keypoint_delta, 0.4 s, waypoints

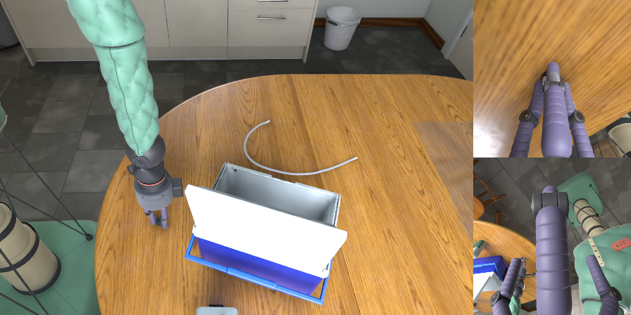R -622 282 49, 0 100 0, -100 0 -7, 102. L -166 741 439, -1 100 -6, -35 -6 -94, 23. Camera 1515, 2 75 66, 100 -3 0

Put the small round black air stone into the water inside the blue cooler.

R500500500504500500496500499 L501494497507502522491499478
